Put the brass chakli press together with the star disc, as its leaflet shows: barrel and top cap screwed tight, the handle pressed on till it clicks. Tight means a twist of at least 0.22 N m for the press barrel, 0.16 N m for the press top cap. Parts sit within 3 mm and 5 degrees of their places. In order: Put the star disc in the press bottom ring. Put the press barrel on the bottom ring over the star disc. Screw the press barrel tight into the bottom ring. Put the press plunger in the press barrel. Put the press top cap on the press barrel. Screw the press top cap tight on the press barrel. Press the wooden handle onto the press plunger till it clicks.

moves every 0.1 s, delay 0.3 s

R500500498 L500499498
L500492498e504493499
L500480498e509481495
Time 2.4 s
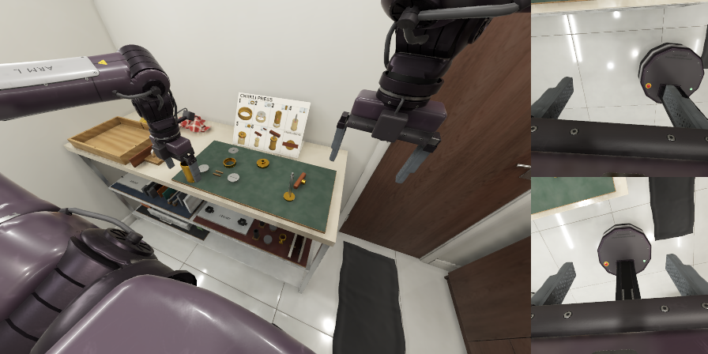C545 R549559314500600500586500449110e574494242 L437598351500600500586500449110e395521291 E531545

L501480498e509481495
L501490498
R501499498
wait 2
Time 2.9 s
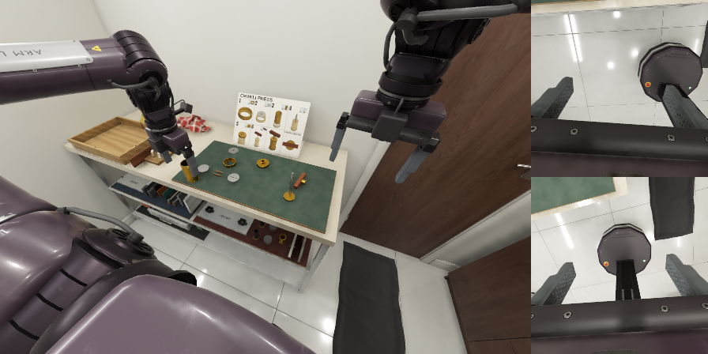C545 R549560314500600500586500449110e574494242 L437592351500600500586500449110e397516289 E531545

hold
hold
hold
hold
R500500498 L500499498
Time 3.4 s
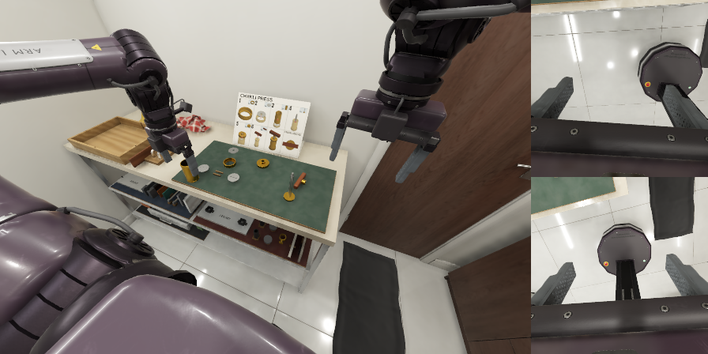C545 R549559314500600500586500449110e573494242 L437592351500600500586500449110e398515288 E531545

L500499497
L500498497
hold
hold
hold
B500501500
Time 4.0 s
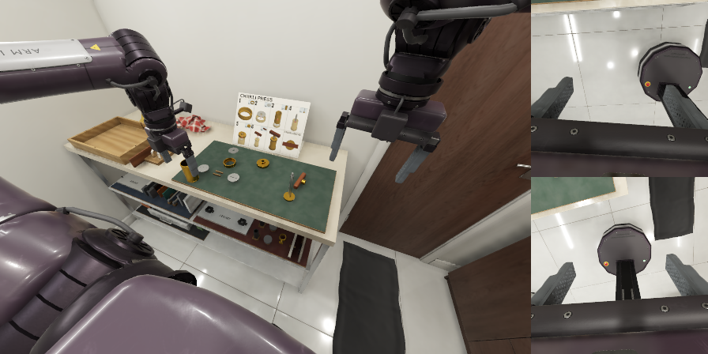C545 R549559314500600500586500449110e573494242 L437592351500600500586500449110e397515288 E531545

B501505501
B503511502
B504517502
B505522503
B506526504
B507530504
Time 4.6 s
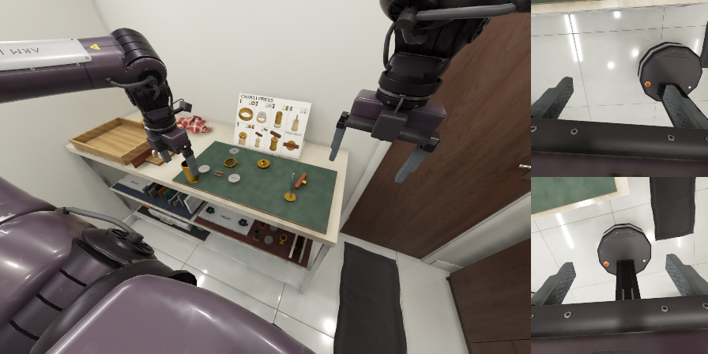C545 R548559314500600500586500449110e572494243 L436591351500600500586500449110e396515289 E531545

B508535505
B509539505
B509543506
B510546507
B511549507
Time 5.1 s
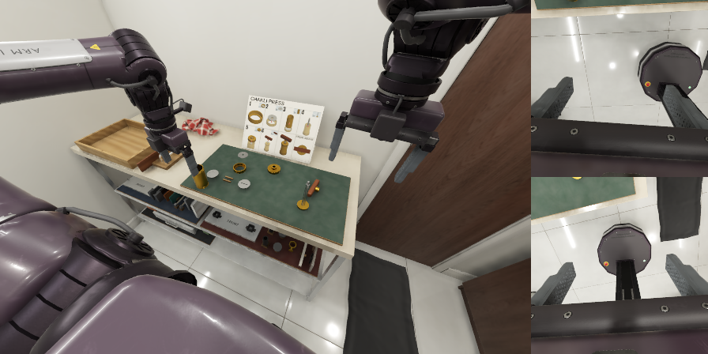C545 R548560314500600500586500449110e573494242 L436592351500600500586500449110e397515288 E531545

B511551507
B511553507
B512555508
B513556508
B513556508
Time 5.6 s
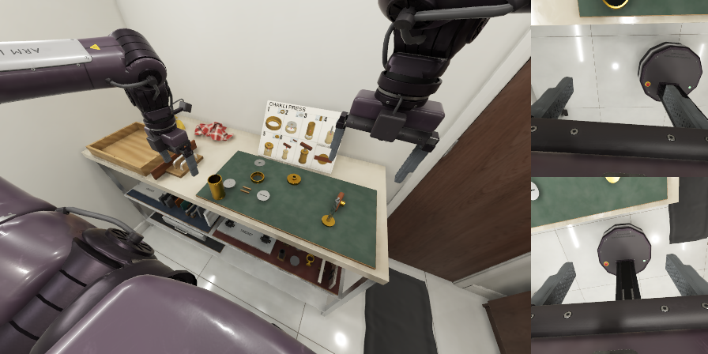C545 R548559314500600500586500449110e573494242 L436592351500600500586500449110e397515288 E531545

B512556507
B512556507
B512554508
B512553508
B511551507
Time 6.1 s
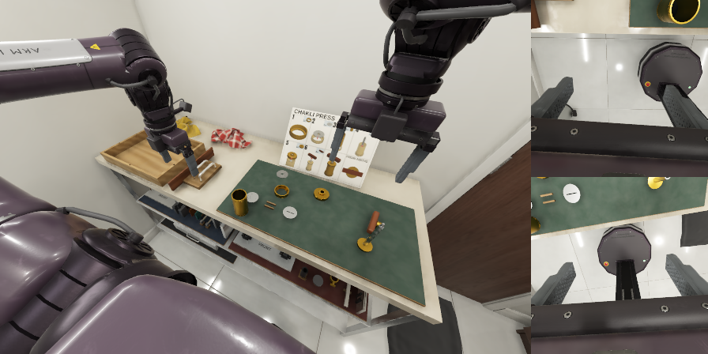C545 R549559314500600500586500449110e573494241 L436592351500600500586500449110e397515288 E531545

L501499498 B511548507
B510545506
B510542506
B509539505
B508535505
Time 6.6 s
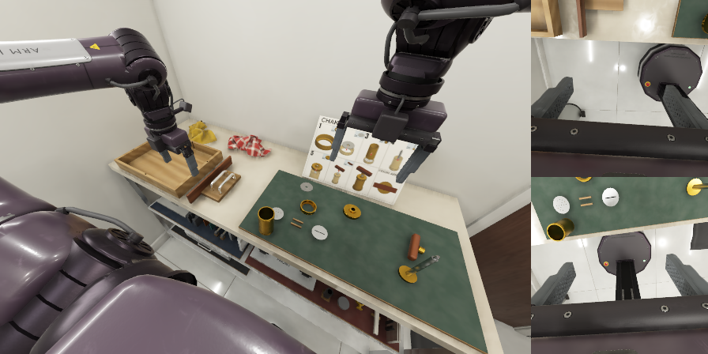C545 R549559314500600500586500449110e574494241 L437592351500600500586500449110e398515288 E531545

B506530504
B505525504
B504520503
B504515502
B502510501
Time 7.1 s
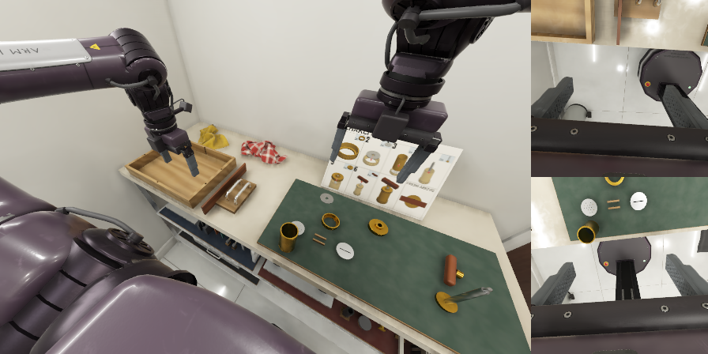C545 R549559314500600500586500449110e574494241 L437592350500600499586500449110e398515287 E531545

hold
hold
hold
hold
hold
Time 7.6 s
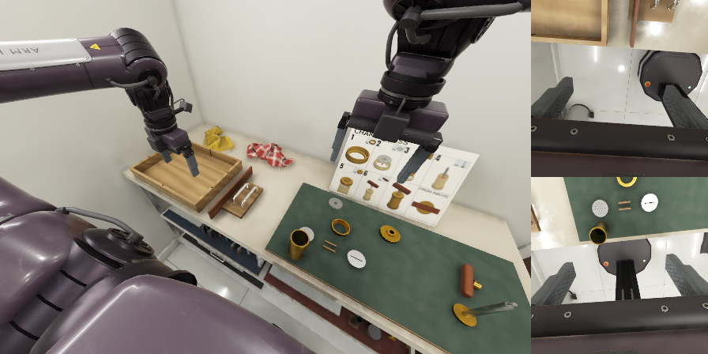C545 R549559314500600500586500449110e574494241 L437592350500600499586500449110e398515287 E531545

hold
E496501
E477503
E446508
E413513
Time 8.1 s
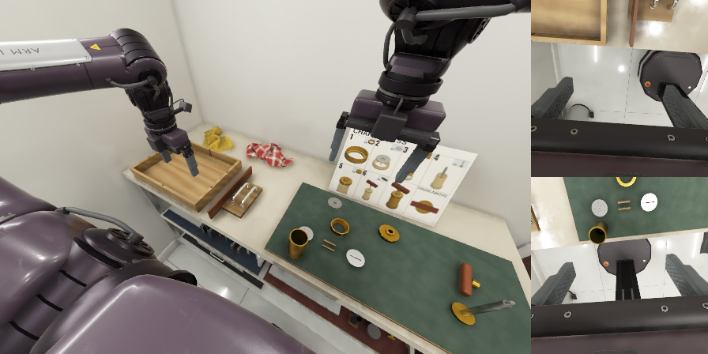C545 R549559314500600500586500449110e573494242 L436592351500600500586500449110e397515288 E531545

E390517
E382518
E391516
E417512
hold
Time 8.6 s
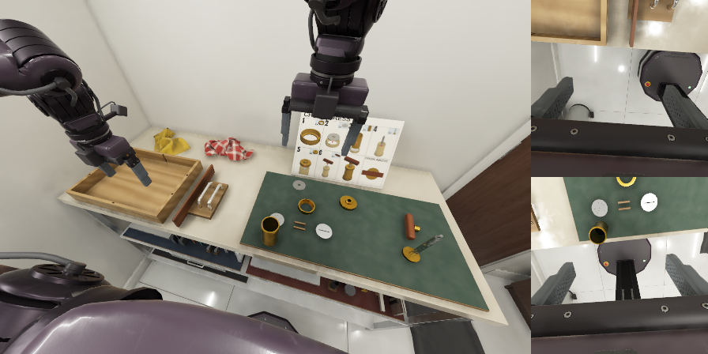C548 R520558325500600500598500478110e566493265 L402591325500600500598500478110e384514253 E512547

hold
hold
hold
hold
hold
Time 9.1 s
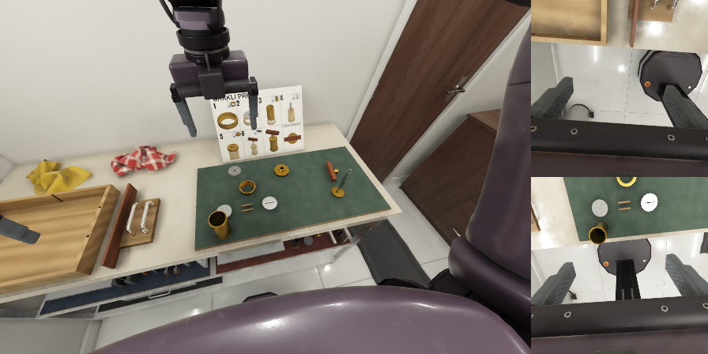C551 R479557325500600500598500520110e546492289 L371590277500600500598500520110e385513204 E489551

hold
R499508511500499501470e492502501
R496518524501498501500e489504503
R495528529503496502500e493510512
R495535529504493504500e500516520
R495541528505491505500e504520524
R495543526506490505500e505524527
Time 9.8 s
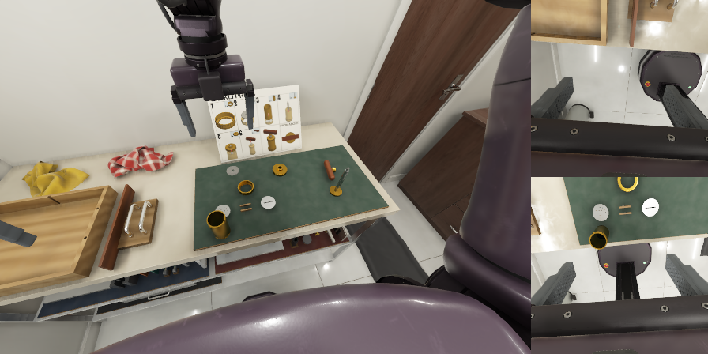C551 R477561331500600500598500522110e543493290 L371590276500600500598500521110e385513204 E488551

R496543524506490505500e506527528
R496543523506490505500e505527524
R495544523506489505500e504528522
R495546523507489505500e501528520
R495547524508489505500e501532520
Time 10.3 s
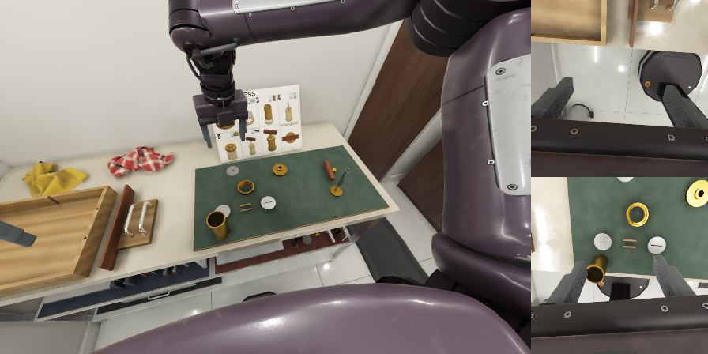C551 R474584346492599508592505538080e546504302 L371590276500600500598500521110e385513203 E488551

R495548525508489504500e500536519
R496546524507490504500e497532515
R497544522507491504500
R495543522508490504500
R494544523508490503500
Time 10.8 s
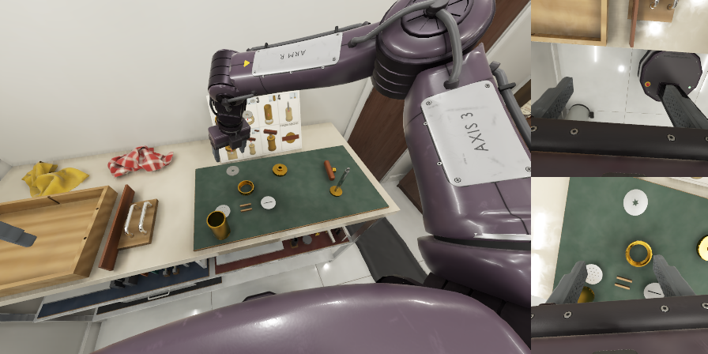C551 R470610360481597517582506557080e548520313 L371590276500600500598500521110e385513203 E488551

R495543524507492503500e492540509
R495541523506494502500
R496536523504496501500
R496529520503498501500e485535501
R498516511e490523500
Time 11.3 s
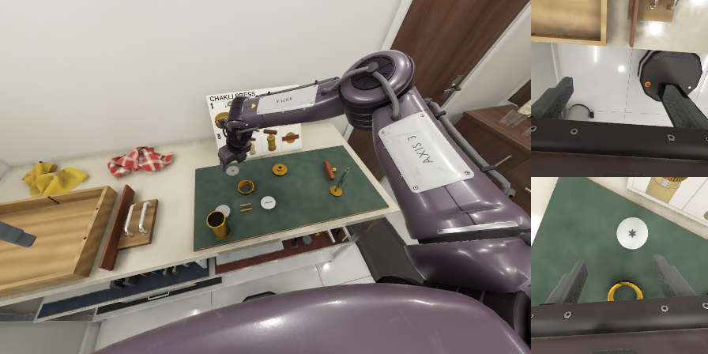C551 R467634373472593525571502571080e545537318 L371590276500600500598500521110e385513203 E488551

R501504503
R502498500
hold
hold
hold
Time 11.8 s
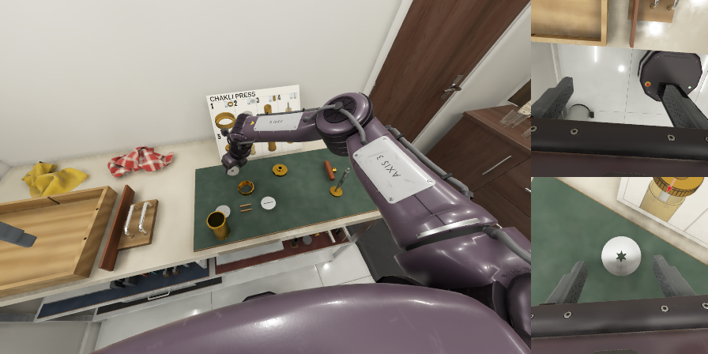C551 R465647381470591528568500574080e539550319 L371590276500600500598500521110e385513203 E488551

R502500499
R503499498
hold
hold
hold
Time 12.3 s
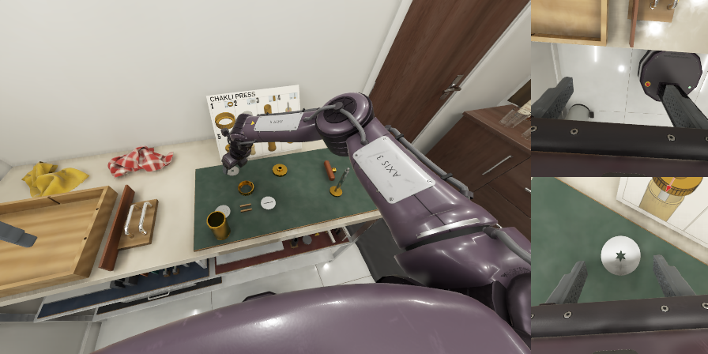C551 R465648381470591528568500573080e540551319 L371590276500600500598500521110e385513203 E488551

hold
R498507503
R495515506
R495517505e485525495
R496514504
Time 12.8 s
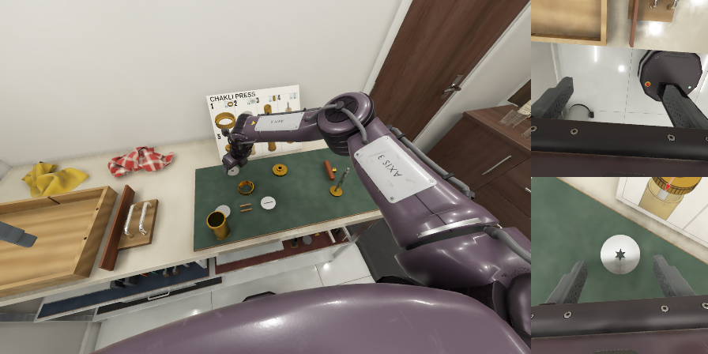C551 R465648382470591528568500573080e540550319 L371590276500600500598500521110e385513203 E488551

R498510502
R500505501
hold
hold
R502500499500500500460
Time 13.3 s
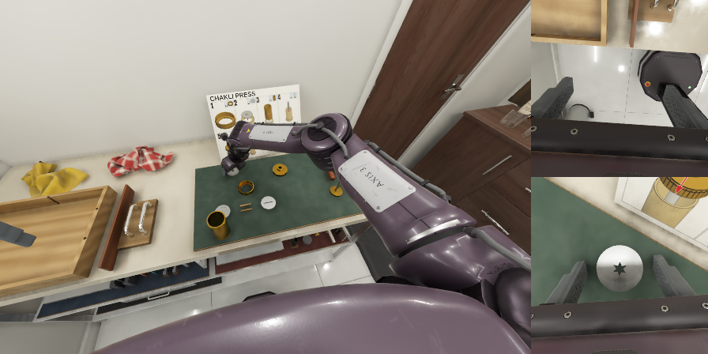C551 R462655384470591528568500573080e534559317 L371590276500600500598500521110e385513203 E488551

R502500499500500500460
R502500499500500500460
hold
R501500499500500500460
R501500498500499500460
R501500499500500500490
R502500499500500500490
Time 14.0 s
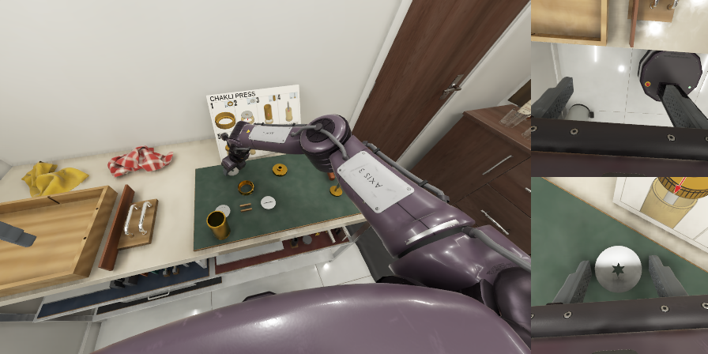C551 R463655385470591528568500573062e533560317 L371590276500600500598500521110e385513203 E488551

R502499498500500500490
R502494499
R501488499
R501484499
R502485498
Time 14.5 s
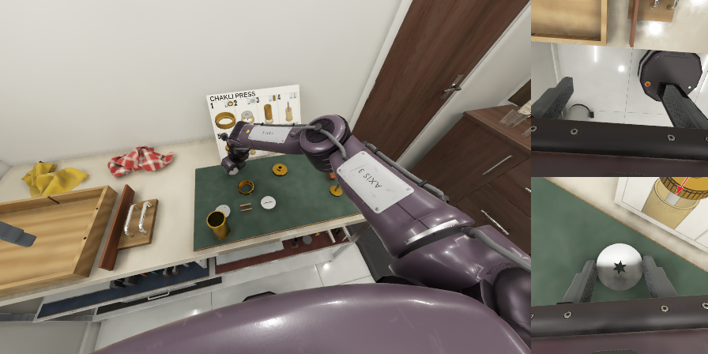C551 R462655385470591528568500574055e533560317 L371590276500600500598500521110e385513203 E488551

R502491498
hold
hold
hold
R508493488498500498500
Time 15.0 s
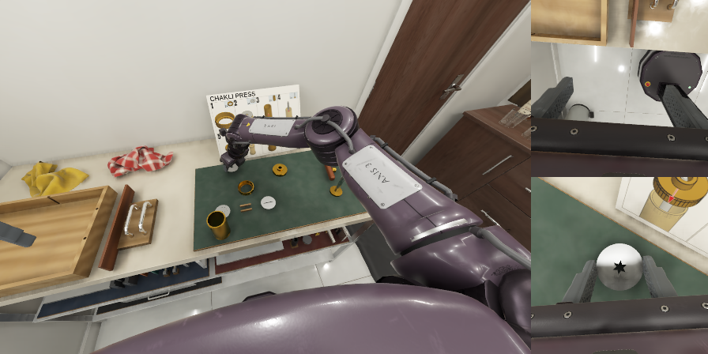C551 R462650385470591528568500574055e535556318 L371590276500600500598500521110e385513203 E488551

R516486477496500496500
R521479470494500493500e513475503
R523476465491500491500e507473500
R524479465490500490500
R523485466491500490500
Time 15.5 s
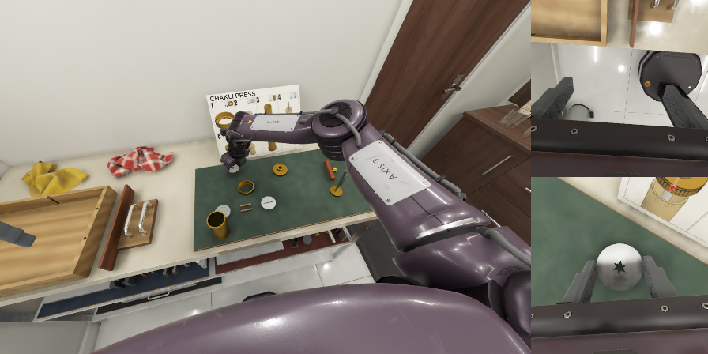C551 R466647380473593525568500574055e539552319 L371590276500600500598500521110e385513203 E488551

R521497469493500492500
R518507473494500494500
R513511482
R507511491
R503506496
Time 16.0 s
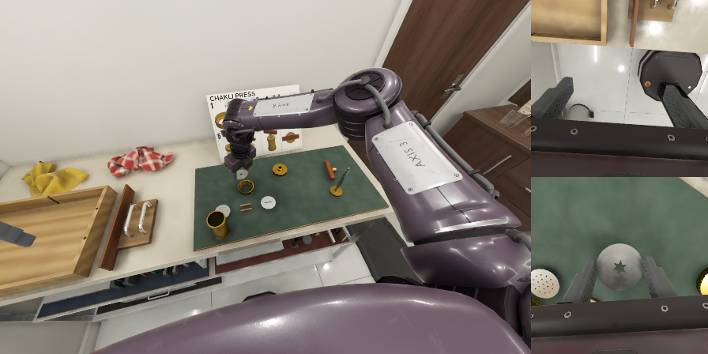C551 R477638362489599511568499574055e545541319 L371590276500600500598500521110e385513203 E488551

R501501498
hold
hold
R501504500
R501509500
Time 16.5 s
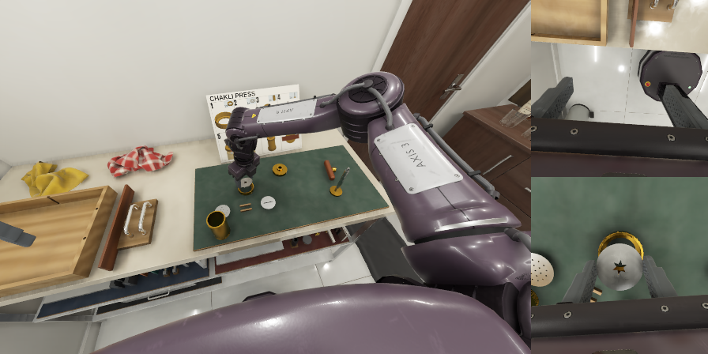C551 R480643357492599508568500574055e546543319 L371589276500600500598500521110e385513203 E488551

R501512500e494506500
R501513501e493507500
R501510501e494508500
R501507500e496507500
R501503500e494504499
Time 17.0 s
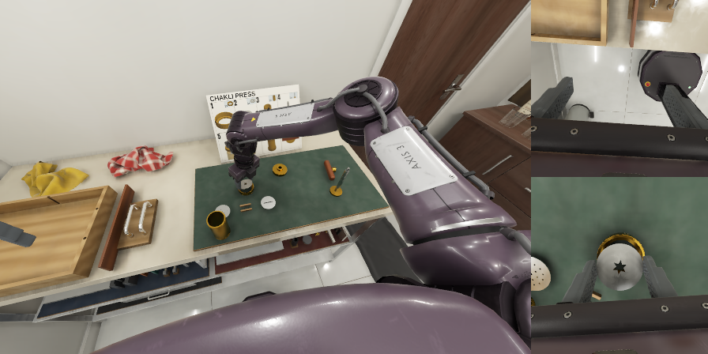C551 R480647358492599507568500574055e545545320 L371590276500600500598500521110e385513203 E488551

R500501500
hold
R500500500
hold
hold
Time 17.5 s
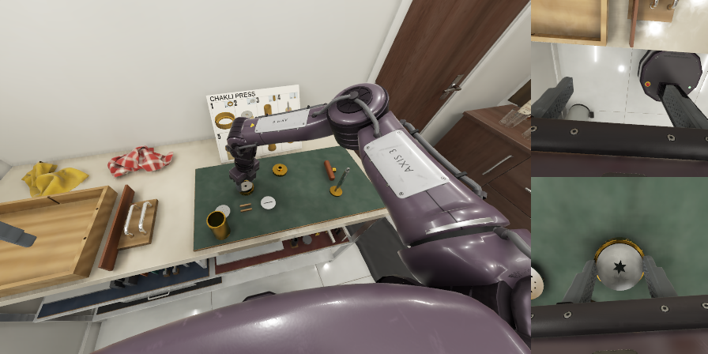C551 R480651359492599508568500574055e543547319 L371590276500600500598500521110e385513203 E488551

hold
hold
hold
R501498499
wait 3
R501499499500500500514
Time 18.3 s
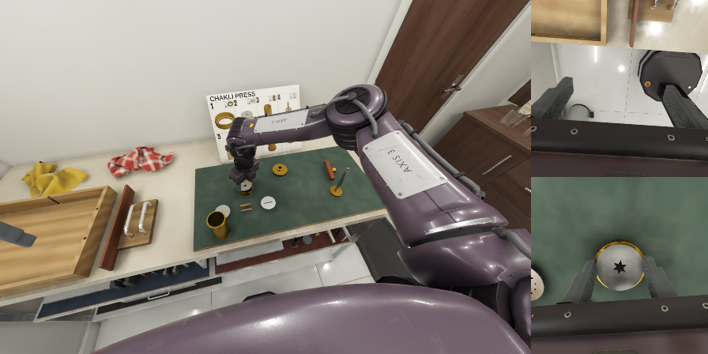C551 R479651359492599508568500574055e543547319 L371590276500600500598500521110e385513203 E488551

hold
hold
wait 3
R502492498499500499500
R502480498497500497500
R502472498496500495500
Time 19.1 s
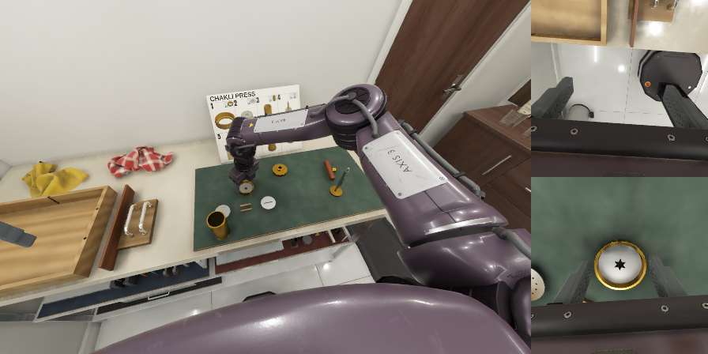C551 R479651359492599507568500574069e543547319 L371590276500600500598500521110e385513203 E488551

R503472497495500495500
R502479497496500496500
hold
R502498499
hold
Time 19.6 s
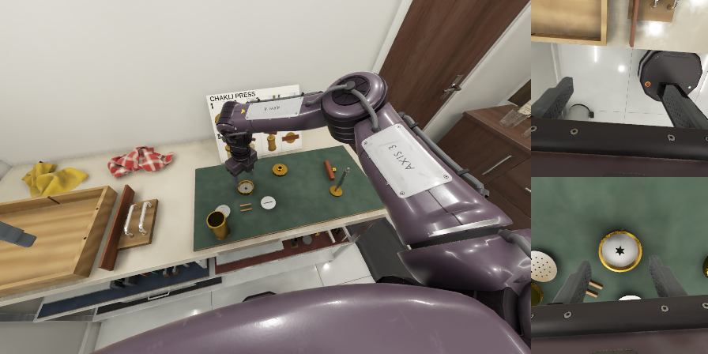C551 R480639358498600501568500574069e539542318 L371590276500600500598500521110e385513203 E488551

hold
hold
R496496487500493500517
R490491474500485500500
R487485466500473500500e497481495
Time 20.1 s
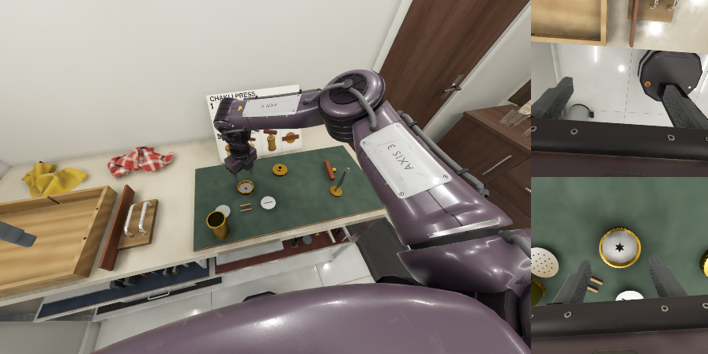C551 R480638358500600500568500574069e538541318 L371590276500600500598500521110e385513203 E488551

R486481462500462500500e494474492
R486479461500456500500
R486478462500454500500
R485479462500454500500
R485481461500455500500e486476485
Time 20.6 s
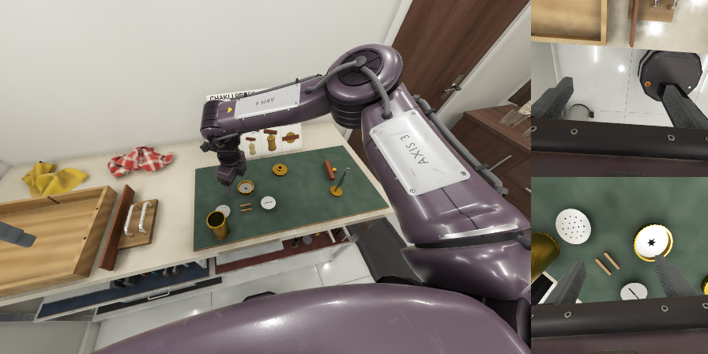C551 R473631343500600500525500597086e538533316 L371590276500600500598500521110e385513203 E488551

R485487459500457500500e485479485
R485493459500460500500e484486487
R487501464499472500500e484495491
R491507472499484500500e486502494
R496506485500493500500e491503497
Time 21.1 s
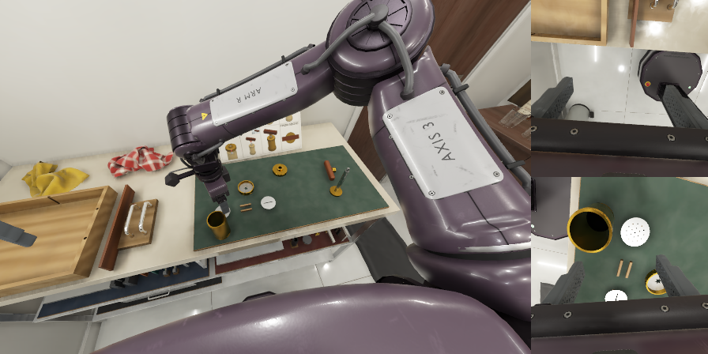C551 R464622321500600501442499581086e532519309 L371590276500600500598500521110e385513203 E488551

R500502496500498501500
R501500499
hold
R502500499
R504505499
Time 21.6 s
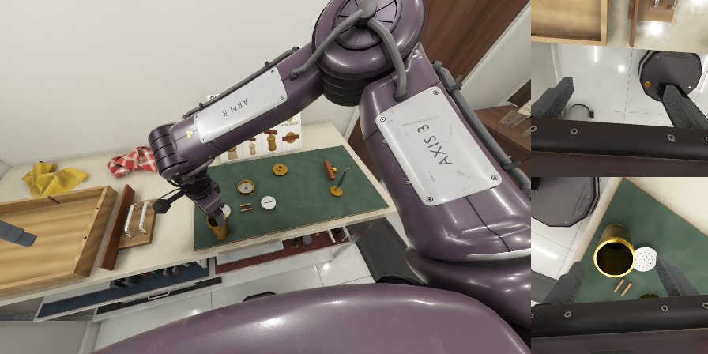C551 R461624312500600500425500566086e528518306 L371590276500600500598500521110e385513204 E488551

R506511499
R506517499
R505521499
R503521499
R502518499
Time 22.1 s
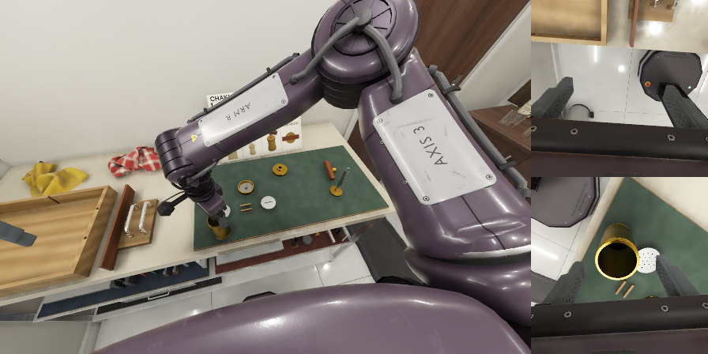C551 R462628311499600500425500566086e528519307 L371590276500600500598500521110e385513204 E488551

R501511499
R501505499
R501502499
hold
hold
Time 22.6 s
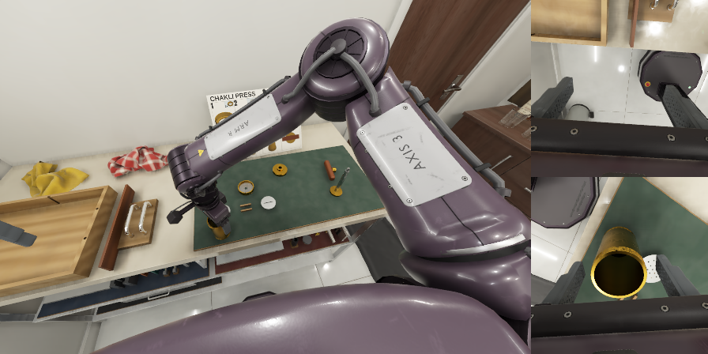C551 R462637311499600500425500566086e526525309 L371590276500600500598500521110e385513203 E488551

R502499500500500500460
R502499500500500500460
R501499499500500500460
hold
R501499499500500500460
R502500499500500500460
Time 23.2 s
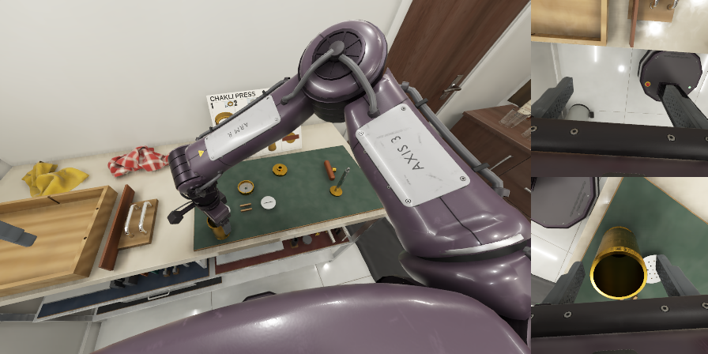C551 R463638312500600500425500566085e526526309 L371590276500600500598500521110e385513203 E488551

R501500500500500500490
R501500500500500500490
R501499499500500500490
R501493499
R501487500e500491496
R501484499
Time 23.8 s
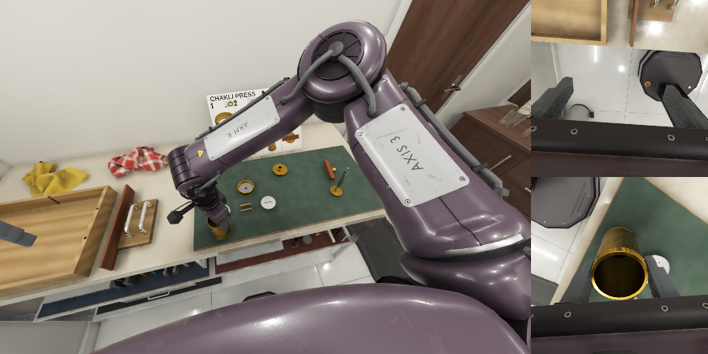C551 R462638312500600499425500566059e526526309 L371590276500600500598500521110e385513204 E488551

R502484498
R502489498
hold
hold
hold
